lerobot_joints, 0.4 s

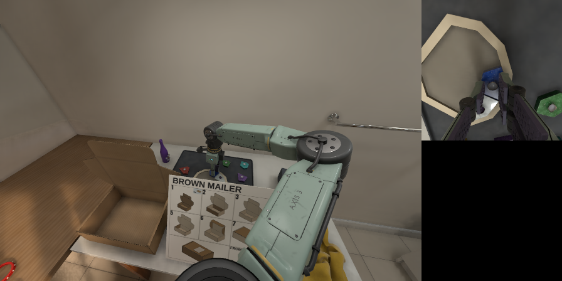R joints 44 108 -105 103 -75 73 -24, 725 45 790, -1 0 -100, 98 -20 -1, 20. Torso joints 618. Base. Camera 242 9 1360, 79 8 -61, 11 -99 0
{"j1.pos": 44.0, "j2.pos": 107.6, "j3.pos": -104.6, "j4.pos": 103.2, "j5.pos": -75.3, "j6.pos": 72.8, "j7.pos": -23.9, "grip.pos": 16, "t1.pos": 617.6, "forward.pos": 0.0, "left.pos": 0.0, "turn_left.pos": 0.0}

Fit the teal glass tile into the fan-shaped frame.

{"j1.pos": 47.3, "j2.pos": 107.7, "j3.pos": -103.6, "j4.pos": 97.9, "j5.pos": -73.7, "j6.pos": 75.2, "j7.pos": -32.2, "grip.pos": 18, "t1.pos": 617.6, "forward.pos": -0.2, "left.pos": 0.0, "turn_left.pos": 0.0}
